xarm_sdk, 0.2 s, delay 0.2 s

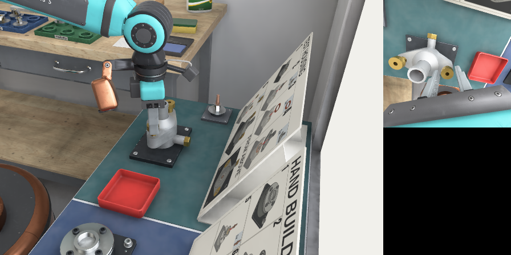R 642 237 100, 0 0 -100, 60 -80 0, 36. Camera 1038 -321 569, -39 72 -57, 87 49 3
arm.set_servo_cartesian([641.6, 237.4, 100.3, 179.8, -0.1, 37.2])
arm.set_gripper_position(282)

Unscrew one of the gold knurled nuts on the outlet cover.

arm.set_servo_cartesian([641.4, 236.6, 101.0, 180.0, 0.0, 76.7])
arm.set_gripper_position(0)
